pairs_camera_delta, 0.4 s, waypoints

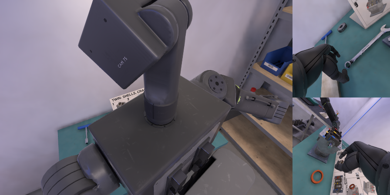R 207 98 917, -21 72 66, -95 2 -31, 11, tips 12 23 105, 13 56 105, 6 37 62, -8 34 55, -18 33 50. L -238 368 974, 5 70 72, 52 59 -61, 28, tips 13 -12 92, 13 -68 94, 5 -37 62, -8 -33 55, -18 -32 50. Base. Camera 976, -4 -70 -72

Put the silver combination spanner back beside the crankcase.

R: position x=+0 y=+0 z=+0 thumb thumb_x=+0 thumb_y=+0 thumb_z=-1 index index_x=+1 index_y=-1 index_z=+0 middle middle_x=+0 middle_y=+0 middle_z=+0 ring ring_x=+0 ring_y=+0 ring_z=+0 little little_x=+0 little_y=+0 little_z=+0 | L: position x=+0 y=+0 z=+0 grip=-7 thumb thumb_x=+0 thumb_y=-4 thumb_z=-1 index index_x=+1 index_y=+6 index_z=-3 middle middle_x=+0 middle_y=+1 middle_z=+1 ring ring_x=+0 ring_y=+0 ring_z=+0 little little_x=+0 little_y=+0 little_z=+0 | base forward=+0 left=+0 turn_left=+0.0
